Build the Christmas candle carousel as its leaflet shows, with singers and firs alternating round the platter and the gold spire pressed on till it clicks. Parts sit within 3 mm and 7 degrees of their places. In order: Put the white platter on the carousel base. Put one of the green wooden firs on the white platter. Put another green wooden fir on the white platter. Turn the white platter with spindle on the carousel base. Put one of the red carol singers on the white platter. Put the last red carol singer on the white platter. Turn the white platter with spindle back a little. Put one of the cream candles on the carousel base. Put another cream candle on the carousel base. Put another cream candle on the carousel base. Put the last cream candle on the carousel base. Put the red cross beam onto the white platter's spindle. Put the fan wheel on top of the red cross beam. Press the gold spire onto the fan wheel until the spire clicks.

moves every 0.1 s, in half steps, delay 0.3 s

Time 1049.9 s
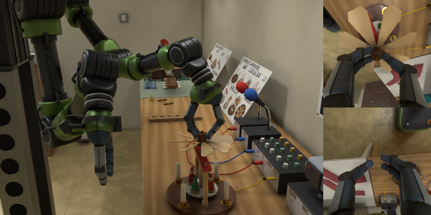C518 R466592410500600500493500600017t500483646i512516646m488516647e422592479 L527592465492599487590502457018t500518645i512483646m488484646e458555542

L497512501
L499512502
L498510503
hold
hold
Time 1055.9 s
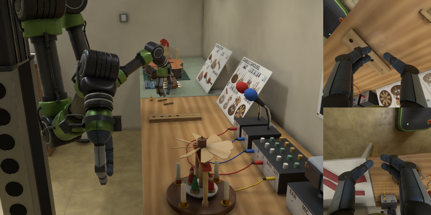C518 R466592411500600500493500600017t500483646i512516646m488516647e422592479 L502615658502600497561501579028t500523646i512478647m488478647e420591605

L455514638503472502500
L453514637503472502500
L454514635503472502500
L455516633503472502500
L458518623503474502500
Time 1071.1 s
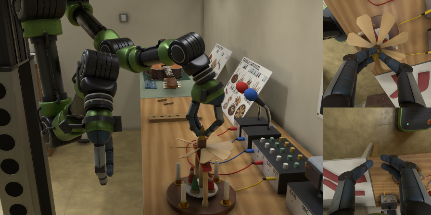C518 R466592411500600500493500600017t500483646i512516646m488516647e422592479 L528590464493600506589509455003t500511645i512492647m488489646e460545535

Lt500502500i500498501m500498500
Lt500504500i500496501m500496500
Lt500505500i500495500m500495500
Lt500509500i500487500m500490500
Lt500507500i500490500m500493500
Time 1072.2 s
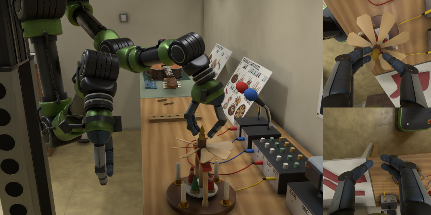C518 R466592411500600500493500600017t500483646i512516646m488516647e422592479 L528590464493600506589509455025t500521645i512479647m488479646e460545535

L495462525t500504500i500496500m500495500
L494476536500496500500t500510500i500490500m500490500
L494488540500494500500t500504500i500496500m500496500
L493496544501492498500t500512500i500488500m500488500
L493498549499492497500t500503500i500496500m500496500
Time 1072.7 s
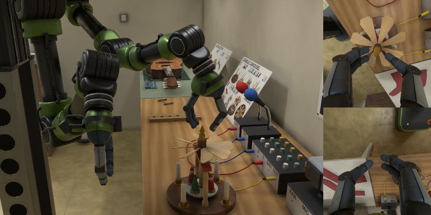C518 R466592410500600500493500600017t500483646i512516646m488516647e422592479 L528584466493600505589508456036t500527645i512474647m488474646e460545535

L490500554499492497500t500510500i500489500m500489500
L486500566498490499500t500503500i500496500m500496500
L478500584499486497500t500511500i500489500m500489500
L466502602497482496500t500517500i500484500m500484500
L445504611497478496500t500518500i500482500m500482500
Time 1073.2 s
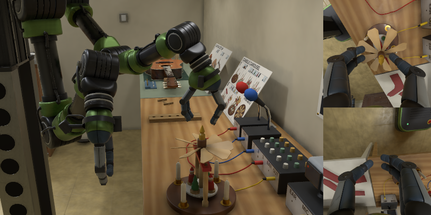C518 R466592410500600500493500600017t500483646i512516646m488516647e422592479 L527583475494600504591507460056t500537645i512464647m488464646e458553541

L424504611497476496500
L401504598498476495500
L387504583500476496500
L383504565500478496500
L389502550499480497500
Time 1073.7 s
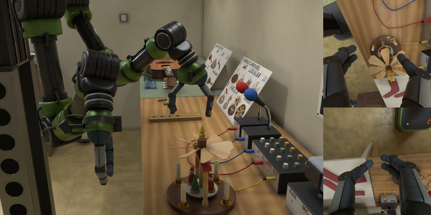C518 R466592411500600500493500600017t500483646i512516646m488516647e422592479 L519584494497600501596504472096t500557646i512444647m488444647e451569553

L411502535501484498500
L433500525500488500500
L460500514
hold
hold
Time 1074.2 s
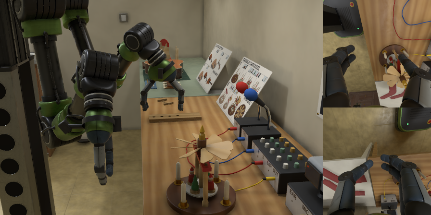C518 R466592411500600500493500600017t500483646i512516646m488516647e422592479 L497585507500600500599500486100t500559645i512442647m488442647e436581563

hold
hold
hold
hold
hold
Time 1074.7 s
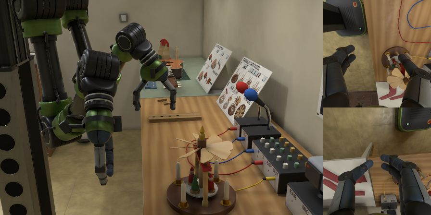C518 R466592410500600500493500600017t500483646i512516646m488516647e422592479 L493585509500600500599500489100t500559645i512442647m488442647e433582564

hold
hold
hold
hold
hold
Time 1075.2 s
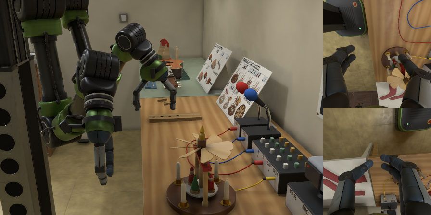C518 R466592411500600500493500600017t500483646i512516646m488516647e422592479 L493585509500600500599500489100t500559645i512442647m488442647e433582564

done
